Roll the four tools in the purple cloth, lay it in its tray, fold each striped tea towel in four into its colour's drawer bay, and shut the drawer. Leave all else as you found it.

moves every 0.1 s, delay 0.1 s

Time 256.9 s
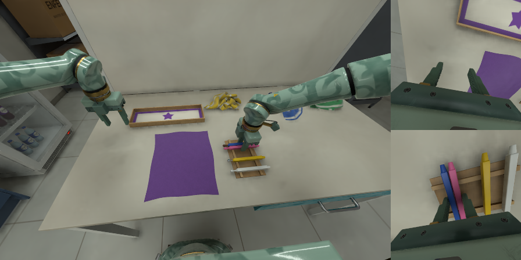C548 R551624334500600500510500400027e595522302 L423595342500600500600500510060e387528280 E494549

hold
R500500499501500500494
hold
R501499499500500500500
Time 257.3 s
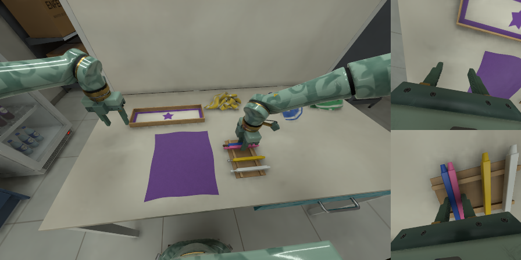C548 R551624334500600500510500400026e595522302 L423595342500600500600500510060e387528280 E494549

hold
hold
hold
hold
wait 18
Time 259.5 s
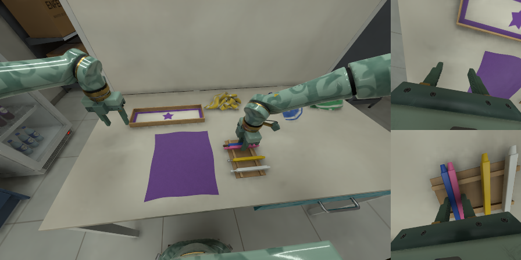C548 R551624334500600500510500400026e596522302 L423595342500600500600500510060e387528280 E494549

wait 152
R500496499
R500492499
R500487499
R500485499
R500483499
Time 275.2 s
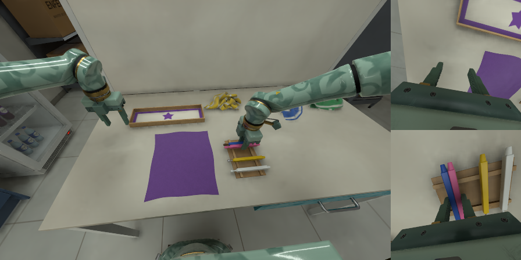C548 R551620334500600500510500400026e596519301 L423595342500600500600500510060e387528280 E494549

R500482498
R502480496
R503478493
R505474490
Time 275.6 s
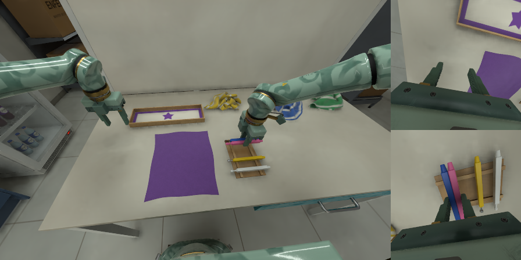C548 R551614333500600501510501400026e598515299 L423595342500600500600500510060e387528280 E494549

R507471488
R509469485
R509469484e517486480
R509472484
